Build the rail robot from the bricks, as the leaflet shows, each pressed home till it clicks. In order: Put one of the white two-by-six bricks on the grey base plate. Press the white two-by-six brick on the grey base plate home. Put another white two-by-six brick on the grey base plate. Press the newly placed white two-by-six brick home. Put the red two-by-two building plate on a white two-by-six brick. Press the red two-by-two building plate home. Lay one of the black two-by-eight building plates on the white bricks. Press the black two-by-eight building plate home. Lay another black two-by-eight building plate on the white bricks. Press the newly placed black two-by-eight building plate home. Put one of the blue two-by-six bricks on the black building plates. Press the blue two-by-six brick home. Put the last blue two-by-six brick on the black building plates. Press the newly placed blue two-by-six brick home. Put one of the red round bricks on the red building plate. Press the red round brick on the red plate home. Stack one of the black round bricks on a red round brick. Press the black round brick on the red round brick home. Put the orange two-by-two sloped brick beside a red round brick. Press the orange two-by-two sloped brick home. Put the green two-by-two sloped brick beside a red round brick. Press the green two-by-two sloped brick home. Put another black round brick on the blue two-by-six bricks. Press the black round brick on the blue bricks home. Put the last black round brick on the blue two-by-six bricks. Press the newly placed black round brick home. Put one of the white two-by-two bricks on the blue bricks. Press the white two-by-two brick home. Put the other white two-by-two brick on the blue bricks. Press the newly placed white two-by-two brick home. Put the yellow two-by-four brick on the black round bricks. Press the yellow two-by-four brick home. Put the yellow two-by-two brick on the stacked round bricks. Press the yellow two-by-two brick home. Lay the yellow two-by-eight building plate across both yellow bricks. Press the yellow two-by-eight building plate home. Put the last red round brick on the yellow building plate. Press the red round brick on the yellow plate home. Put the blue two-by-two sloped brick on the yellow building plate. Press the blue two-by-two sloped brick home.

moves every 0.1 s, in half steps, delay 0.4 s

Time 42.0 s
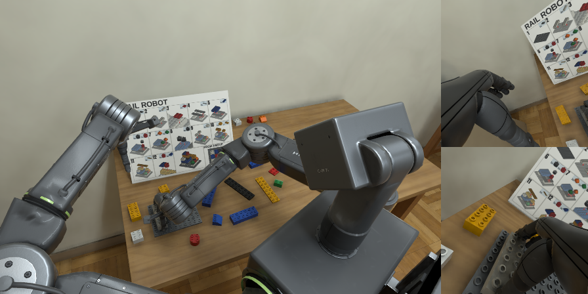C540 R457688390481598505464489593081t513484600i517589604m503588605r489583602l476583588e535622404 L441616379500600500565500424080t513510603i518411604m503410605r489410602l476412586e440589289

R502500499500500500500
hold
hold
R504500498
R504500500
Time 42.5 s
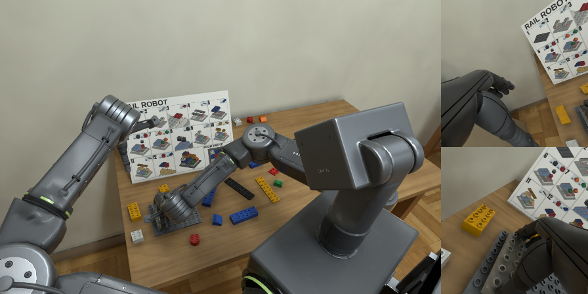C540 R457689390480598505465488593081t513484600i517589604m503588605r489583602l476583588e535622405 L441616379500600500565500424080t513510603i518411604m503410605r489410602l476412586e440589289

R505500502
R504500503
hold
R501502502
R500504500
R501508497
R501510497
R502510499
R502510499
hold
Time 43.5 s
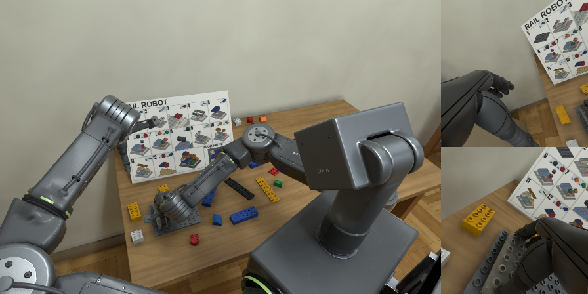C540 R457689390480598505465488593081t513484600i517589604m503588605r489583602l476583588e535622405 L441616379500600500565500424080t513510603i518411604m503410605r489410602l476412586e440589289

R502510499499500498500
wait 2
R502506499t500503501i500496502m500496501
R502504499t500499500i500501500m500499500
R502502499m500501500r500501500l500501499
Rt499499499i500501499m500501499r500502500l500502499
R502498499t500499499i500502499m500502499r500503500l500503498
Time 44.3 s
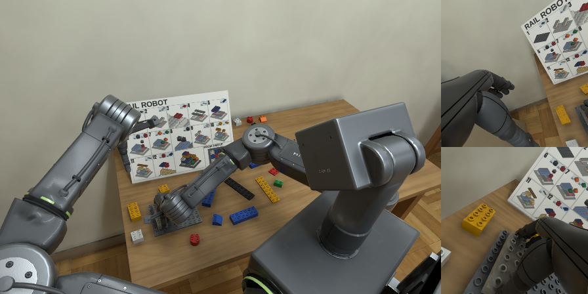C540 R457689390480598505465488593081t513485600i517590604m503589605r489583602l476583588e535623404 L441616379500600500565500424080t513510603i518411604m503410605r489410602l476412586e440589289

Rt500498498i500503498m500503498r500504500l500504498
Rt503493495i500509494m500510494r500512496l500508495
R504494500t500494497i500507495r500515493l500509494
R503484501t500498498l500507495
R502472499t499502501l500505496e501482502
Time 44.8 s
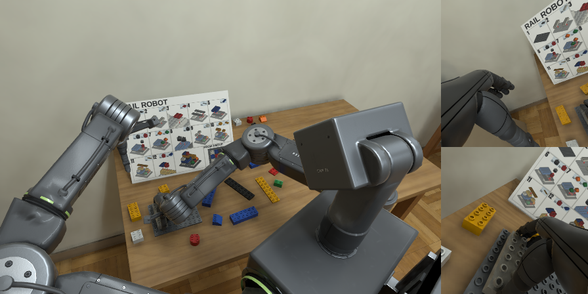C540 R457689390481598505465489593081t512482599i518593602m503592604r489586602l476586586e535623404 L441616379500600500565500424080t513510603i518411604m503410605r489410602l476412586e440589289

R502464499l500503497e497464499
R502462504502500499500
R495472525505500493500
R483484551511500486500l500502498
R473494572514500479500e486512485 Le499502503
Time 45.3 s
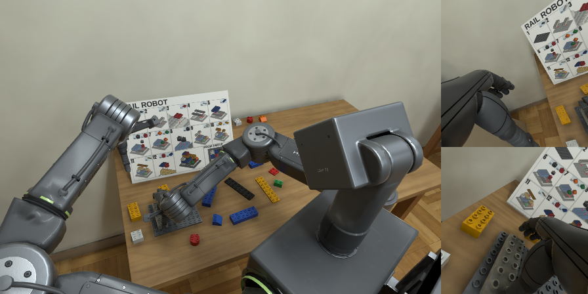C540 R457686390481598505465489593081t513478597i518600597m503601599r489601596l476597579e535620405 L441616379500600500565500424080t513510603i518411604m503410605r489410602l476412586e440589288

R471496575516500478500e484522481
R479498556512502485500e487522484
R490500530e493520490
R500504509e495510494
R504510500e502510499
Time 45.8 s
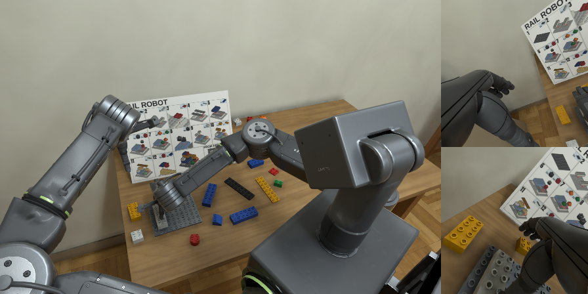C540 R453683400491599511463486592081t513479597i518600597m503601599r489601596l477596580e533618403 L441616379500600500565500424080t513510603i518411604m503410605r489410602l476412586e440588289

R504516500e499518498
R504522500e502524499
R504526500e498530496
R505534497e497532495
R504534496e500530496
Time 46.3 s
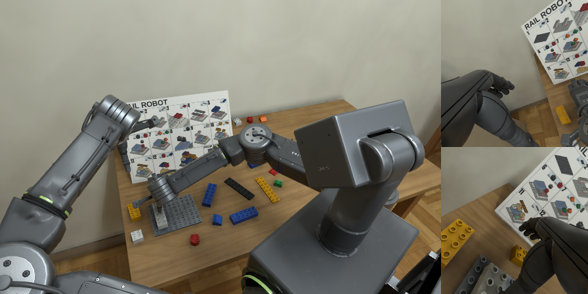C540 R452684404494599515464484592081t513478597i518600597m503601599r489601596l477596579e532621402 L441616379500600500565500424080t513510603i518411604m503410605r489410602l476412586e440588288

R503528496e497520495
R503514496t503501501e498504496
R502496499e493488495
R501488502e496486497
R498482505t504501501e496486497
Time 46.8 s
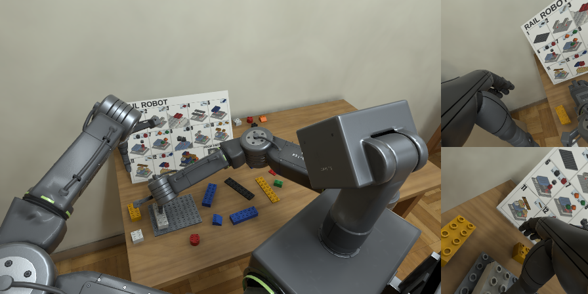C540 R452685404495599511464488592081t511477596i518600597m503601599r489601596l477596579e533624402 L441616379500600500565500424080t513510603i518411604m503410605r489410602l476412586e439589289

R494484514e499498498
R493492521t500500499e499508498
R496508520t498500499e502526499
R499524512e506538499
R502530504t499500500e503542496
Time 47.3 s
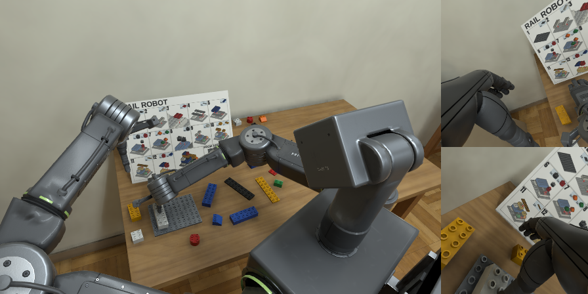C540 R451683405494599514464485592081t514478597i518600597m503601599r489601596l477597579e532622402 L441616379500600500565500424080t513510603i518411604m503410605r489410602l476412586e440589288

R502532499t500500501e498538492
R501532497t501501501e501532493
R501528497t499501501e502522495
R504512498507498501500t497502501e499506498
R504496498e497486499
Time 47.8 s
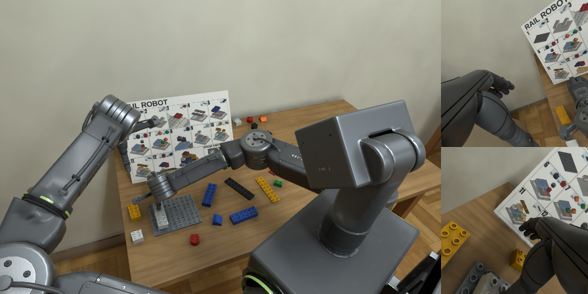C540 R451685408494599513464486592081t514477596i518600597m503601599r489601596l477597579e533627402 L441616379500600500565500424080t513510603i518411604m503410605r489410602l476412586e440588289

R504476496t496503501e496466500
R508460489t495503501e493446499
R513456469e488434495
R519464448t500499500e486430485 Le500500504
R520478438e482440478
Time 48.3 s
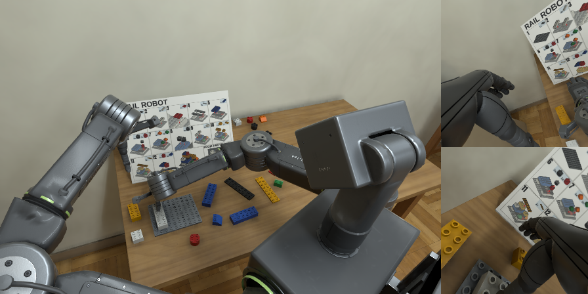C540 R451685408495599512463487592081t514478597i518600597m503601599r489601596l477597579e533626402 L441616379500600500565500424080t513510603i518411604m503410605r489410602l476412586e440589289

R520486443t502499500e484448477
R516494461e489468483
Re495480489
hold
hold
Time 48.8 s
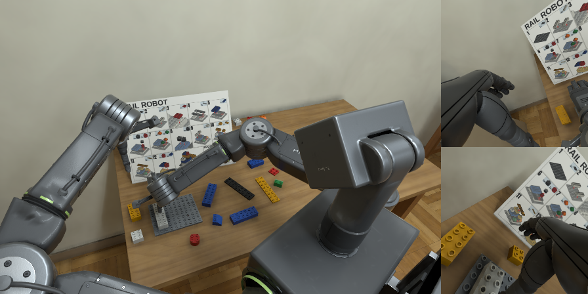C540 R453679399493599515463483591081t512478597i518600597m503601599r489601596l477597579e531613400 L441616379500600500565500424080t513510603i518411604m503410605r489410602l476412586e440589288

hold
hold
Rt500501500i501498501r500499500
Rt500504503i501495504m501497502r500484503l500494504
Rt501507505i502492506m501493505r500448494l502470511
Rt501509505i502489506m502490506r502438472l505443496
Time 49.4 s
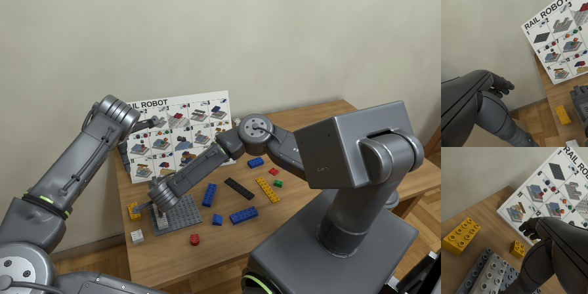C540 R454679396494599515463484592081t513479597i518600597m503601599r489601596l477597579e530610399 L441616379500600500565500424080t513510603i518411604m503410605r489410602l476412586e440589289

Rt501508504i501493504r503454458l505444469
Rt499505502r502484468l503467463
Rm500498501r501497485
hold
R508498503t500501500i500499500m500499500r500499497l500501496
R528500515500494500500i500501500m500499500l501500498e524506530
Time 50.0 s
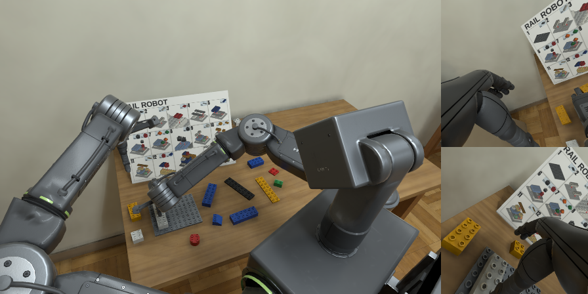C540 R454679396494599515463484592081t514488603i520590604m505591605r491535565l481534567e530610399 L441616379500600500565500424080t513510603i518411604m503410605r489410602l476412586e440589289

R554498531499488498500t500502501i500499500m500497500r500500499l500501498e545484549
R588498554499480498500i500501500e574450568
R616496576496474497500t500503501i500499500m500497500e603434580
R633496585496470496500t500506502i500501500l500500499e629442587
R641498588495470494500t500512502i500498500m500496500r500500498l500500498e646458585
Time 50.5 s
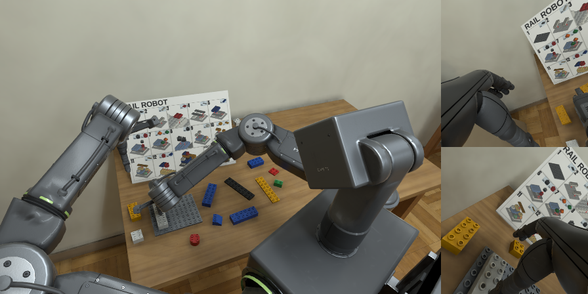C540 R456679397494599515462484591081t513490603i520586605m505589605r492534555l482532551e533610402 L441616379500600500565500424080t513510603i518411604m503410605r489410602l476412586e440589289

R637498585495468494500t500502500i501500499m500497500r499500500l501500500e658480577
R635498582495468494500t500506501m500496501r500500499l501500500e672506570
R634498580496468496500t500497499i501505499m500498500r500500501l500500501e692532560
R638500583497468495500t500500499i500503498m500497500e705548542
R641502584497468495500e704550518
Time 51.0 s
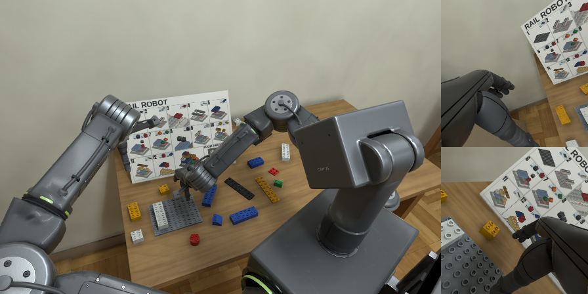C540 R480678413493599512444486582071t513499606i519582607m505584605r492534555l482533549e559599420 L441616379500600500565500424080t513510603i518411604m503410605r489410602l476412586e440589288

R642504585497468495500t500502499i500498499m500496500e699548494
R642502587496468496500t500504500i500502499m500498500e688544473
R641500588496470496500t500514501i500499500m500493500r500500498l501500498e669540457
R638496592498470496500t499502500i500504498m500497500r500501500l501500500e648538448
R636496593498468496500t499501500i500499498m500497500r500500501e621530443
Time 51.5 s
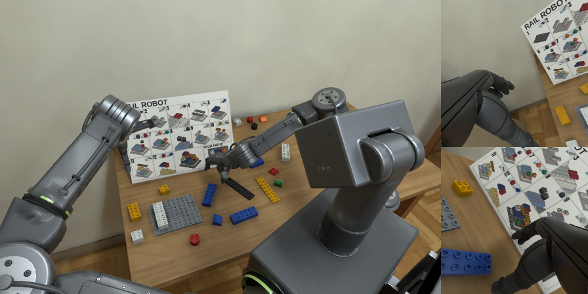C540 R508678431495600508426491567068t513499605i520580607m505580605r492534555l482533550e600607428 L441616379500600500565500424080t513510603i518411604m503410605r489410602l476412586e440589288

R639498594498468496500i501499498r500500501l500500501
R640498591498468496500t500501500m500497500
R639498589498468496500t500501500i500501499m500499500
R636496588497466495500t501511499i500501500m500494499r500500499l500500499
R632494588498466496500t500501500i500499500m500498500r499500500l500499500
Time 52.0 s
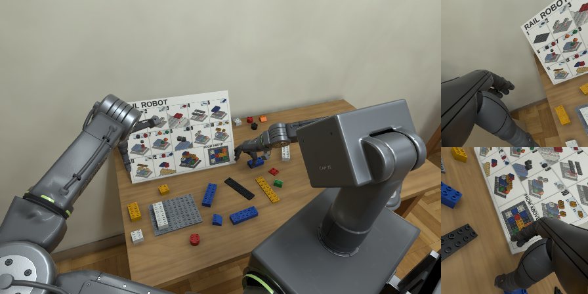C540 R537679450496600504413495549058t512505605i519577607m505575605r492534555l483533550e631614418 L441616379500600500565500424080t513510603i518411604m503410605r489410602l476412586e439589289

R623492584498468496500t500501500i500497500m500497500r500500501l500500501
R607494569498472496500t500498500r500500501l500500501
R585496549498478496500i500497500
R552500528i500496500
R526500512
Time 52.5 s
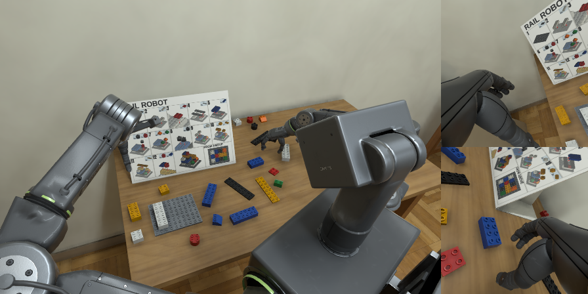C540 R566678469498600501404498528050t513510605i520575606m505570605r491534555l482532550e639617412 L441616379500600500565500424080t513510603i518411604m503410605r489410602l476412586e440589289

Rt500504500i500500499m500498500r500500499l500500499
R501498497502498499500t499500500i500499500m501500500
R498498496t500499500i500499500m500501500
Rt500498500m500501500
hold
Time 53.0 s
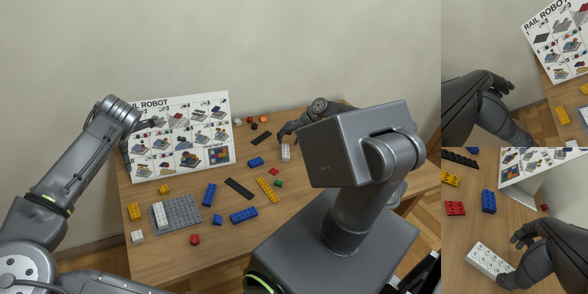C540 R580678478499600500401499516048t513509604i520570606m505569605r492534556l482533551e638618413 L441616379500600499565500424080t513510603i518411604m503410605r489410602l476412586e440589289

R499506498
R497520499
R497534499
R496546500
R497548499
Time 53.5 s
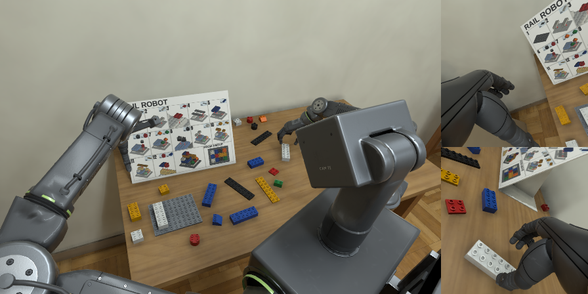C540 R580678478499600500401499515048t512509605i520570605m505569605r492534555l482533550e638618413 L441616379500600499565500424080t513510603i518411604m503410605r489410602l476412586e440589289

R499546498e480502514 Le500500500
R498536496t500505500i500495500m500495500
R498522496
R498512496t500505500i500495500m500495500
Rt500504500i500495500m500495500
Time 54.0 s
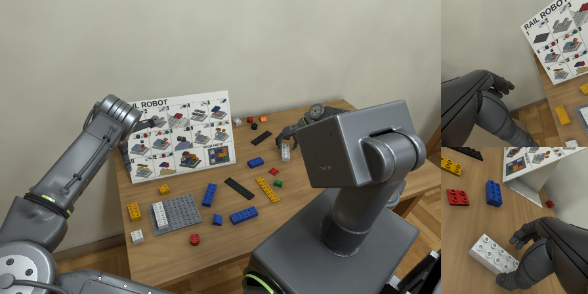C540 R580687478499600500401499515048t513509605i520569605m505569605r492534555l482533550e635619415 L441616379500600499565500424080t513510603i518411604m503410605r489410602l476412586e440589289

R501500497t500504500i500495500m500495500
Rt500504500i500494500m500495500
R501490497t500504500i500494500m500495500
R501478497t500504500i500494500m500495500
R501464497t500502500i500498500m500499500
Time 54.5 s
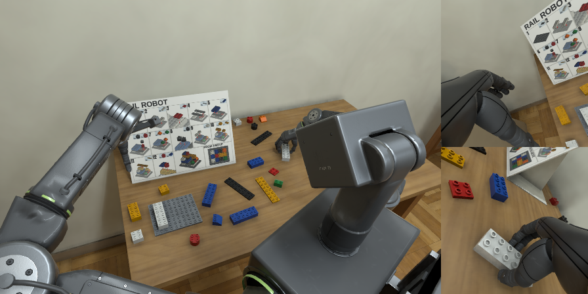C540 R579691478499600500401499515033t513516605i520562606m505561605r492534555l482533550e634619416 L441616379500600499565500424080t513510603i518411604m503410605r489410602l476412586e440588289

R499448498t501512497i499495498m500496498r500500499
R499444498t502523494i499491497m500492497r500500498l501500498
R500450496t503528490i498487495m499488495r500500497
R501464497t503526491
R501478497t503527491i498485496m499487495r500500498l501500498
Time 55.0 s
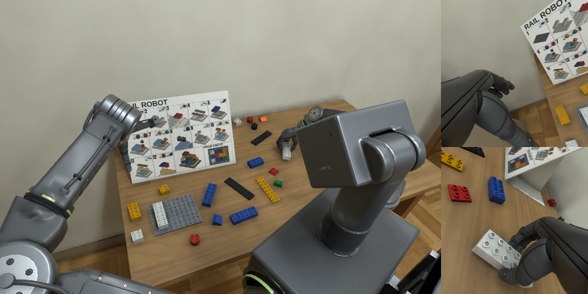C540 R580686478499600500401499515028t513517605i520558606m505558605r492534555l482533550e635618415 L441616379500600499565500424080t513510603i518411604m503410605r489410602l476412586e440588289

Rr500500498
Rt502526491r500500498l500500498
hold
Rr500500498l500500498
hold
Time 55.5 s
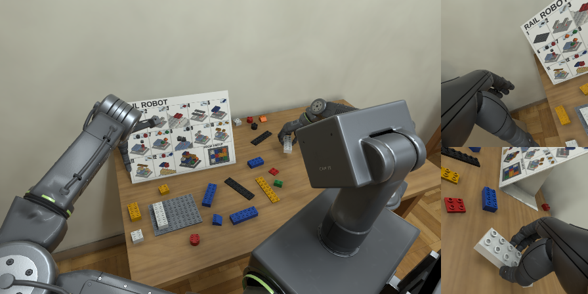C540 R580679478499600500401499515026t513519604i519558605m505558605r492533551l483533547e637617414 L441616379500600499565500424080t513510603i518411604m503410605r489410602l476412586e440588289

hold
R498498496
R497496495r500501499l500501499
R496496493
R497496495
hold
Rr499501499l500501499
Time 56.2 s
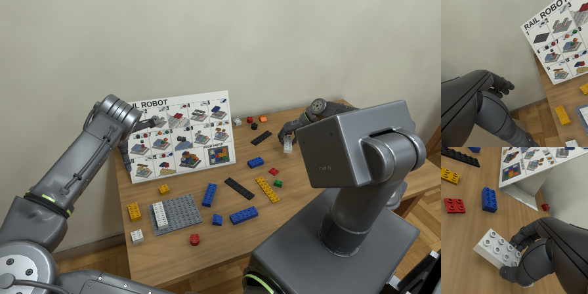C540 R580679478499600500401499515026t513519604i520558606m505558605r492533549l482533544e637617414 L441616379500600499565500424080t513510603i518411604m503410605r489410602l476412586e440588289

hold
R498498496
R482498482500496500500
R459500463500494500500r500501500
R426500437500488500500
R398500417500486500500
R380500404500482500500
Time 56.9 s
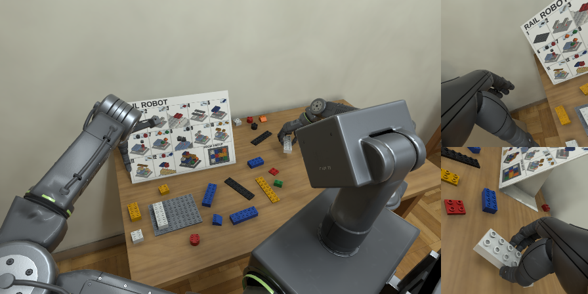C540 R579679478499600500401499515026t513519604i520558606m505558605r491535547l482535543e637617414 L441616379500600499565500424080t513510603i518411604m503410605r489410602l476412586e440588289

R374498397500482500500e471486522 Le500500500
R371500395500480500500e458480528
R369502396498480501500
R369502396498480501500
R371500395498480501500
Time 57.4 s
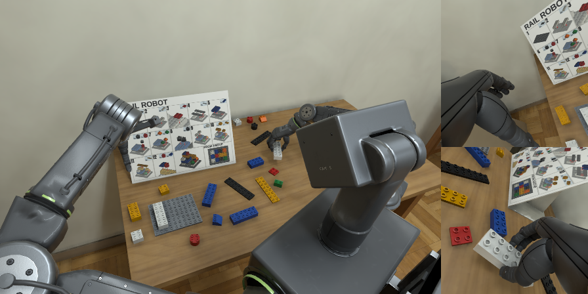C540 R561680464500600500400500506026t513519604i520558606m505558605r491536547l482535543e635617415 L441616379500600499565500424080t513510603i518411604m503410605r489410602l476412586e440588289

R372500392499480503500e412476540
R374504391501480502500e396474539
R374504393501480502500e381472535
R373502398500482500500e371474529
R373494403499482503500e369480521
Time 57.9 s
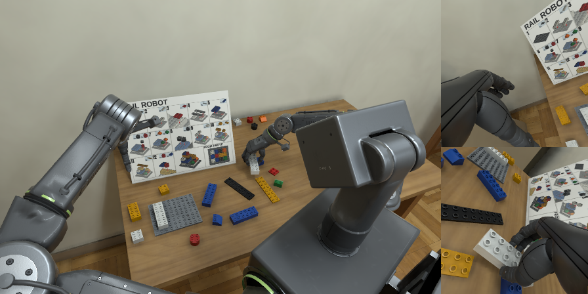C540 R534680442501600500400501492026t513519604i520558606m505558605r491536547l482535543e621612423 L441616379500600499565500424080t513510603i518411604m503410605r489410602l476412586e440588289

R375492404499482503500e362482511
R377494403499480503500e362488502
R378496400500480500500e360492492
R381502406501482502500e365504485
R389508413501484502500e375510478
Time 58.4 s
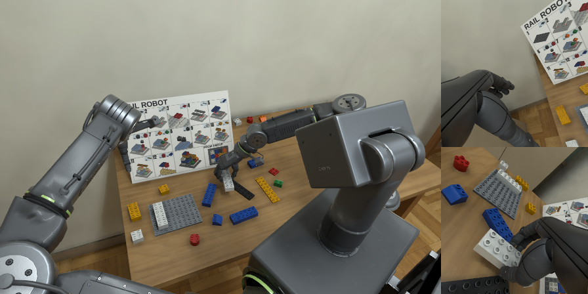C540 R508681421500600500402500479026t513519604i520558606m505558605r491536547l482535543e596607428 L441616379500600499565500424080t513510603i518411604m503410605r489410602l476412586e440588288

R416520435499488503500e402522480
R448532459e436524485
R478534482
R495528494
R501516497
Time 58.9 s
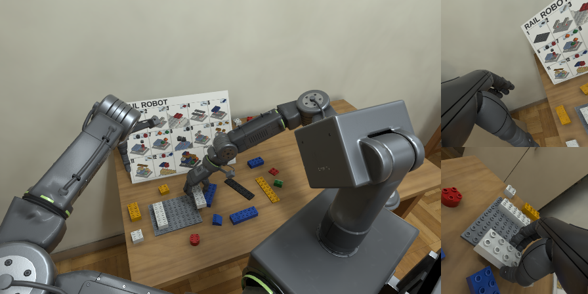C540 R484681402501600500406501466026t513519604i520558606m505558605r491536547l482535543e569607425 L441616379500600500565500424080t513510603i518411604m503410605r489410602l476412586e440588288

R504508498
hold
hold
Rt501526491
hold
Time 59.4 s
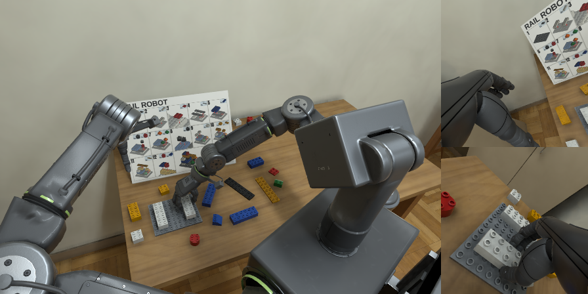C540 R479687399500600499407500464026t513519604i520558606m505558605r491536547l482535543e565610424 L441616379500600500565500424080t513510603i518411604m503410605r489410602l476412586e440588288

hold
hold
R504498500
hold
hold
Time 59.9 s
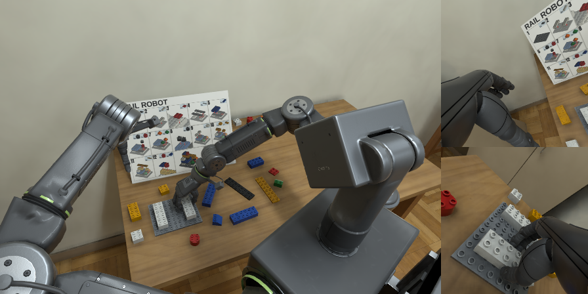C540 R479687398500600500407500464026t511519604i520557606m505558605r491536547l482535543e565610424 L441616379500600500565500424080t513510603i518411604m503410605r489410602l476412586e440588288

R502500499
R502500499
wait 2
R504502498500502500500
R504504498500504500500t504526491
R504506498
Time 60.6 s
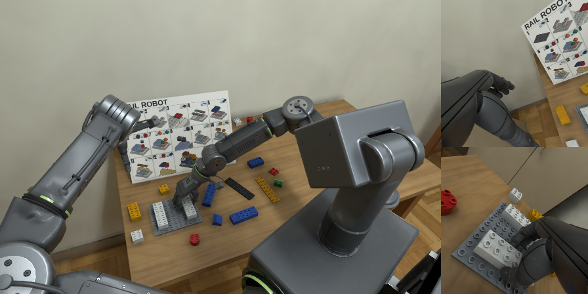C540 R479687399500600500407500464026t511519604i520557606m505558605r491536547l482535543e565610424 L441616379500600500565500424080t513510603i518411604m503410605r489410602l476412586e440588288

R503506501
R503504501500502500500
R501502502
R500500500
hold
R501500497
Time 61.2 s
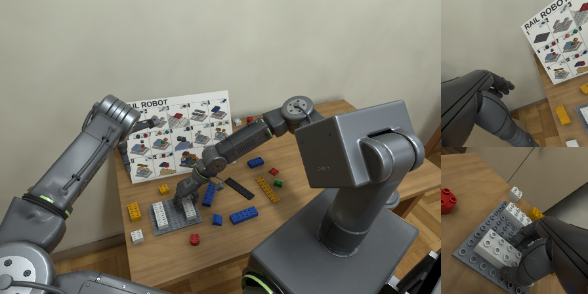C540 R480688399500600499406500466026t512519604i520557606m505558605r491536547l482535543e565610424 L441616379500600500565500424080t513510603i518411604m503410605r489410602l476412586e440588288

R502500495
R504500494
R504500496
R506500499
hold
R505502502
